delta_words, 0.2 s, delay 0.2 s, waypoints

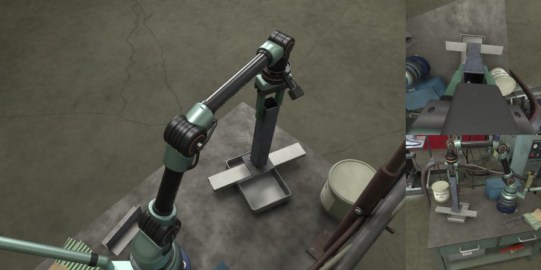R 161 760 637, 0 100 0, 92 0 40, 40. Camera 1093, -1 80 60, 100 2 0

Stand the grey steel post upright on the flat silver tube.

R right 5 up 1 away 5 tipaway 0 close 40
